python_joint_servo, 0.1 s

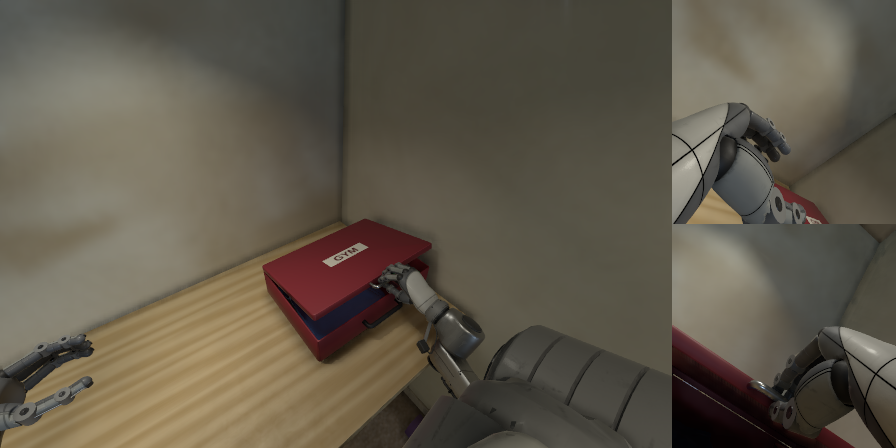R joints -23 14 23 98 -37 27 59, 445 -529 1003, 86 -6 -50, 50 -3 87, 1, tips 17 39 134, 25 56 135, 7 57 134, -12 59 130. L joints 36 66 -60 126 103 13 48, 555 90 1169, -7 -100 0, -100 7 -3, 59, tips 12 -13 134, 25 -88 136, 7 -88 135, -11 -89 132. Torso joints 884. Base. Head -41 36. Camera 120 -58 1599, 61 -54 -58, -66 -75 0
right.servo_j([-0.404, 0.244, 0.408, 1.714, -0.652, 0.474, 1.037])
right.gripper.move(0.001)
right.move_thumb(0.017, 0.039, 0.134)
right.move_index(0.025, 0.056, 0.135)
right.move_middle(0.007, 0.057, 0.134)
right.move_ring(-0.012, 0.059, 0.130)
left.servo_j([0.629, 1.151, -1.039, 2.196, 1.806, 0.219, 0.837])
left.gripper.move(0.059)
left.move_thumb(0.012, -0.013, 0.134)
left.move_index(0.025, -0.088, 0.136)
left.move_middle(0.007, -0.088, 0.135)
left.move_ring(-0.011, -0.089, 0.132)
torso.move(0.884)
base.move(0.000, 0.000, 0.000)
head.move(-0.721, 0.620)

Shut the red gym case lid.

right.servo_j([-0.391, 0.208, 0.425, 1.663, -0.631, 0.537, 0.981])
right.gripper.move(0.000)
right.move_thumb(0.012, 0.054, 0.128)
right.move_index(0.024, 0.049, 0.132)
right.move_middle(0.006, 0.055, 0.133)
right.move_ring(-0.012, 0.057, 0.130)
left.servo_j([0.627, 1.151, -1.038, 2.196, 1.803, 0.218, 0.839])
left.move_thumb(0.013, -0.013, 0.134)
head.move(-0.719, 0.620)
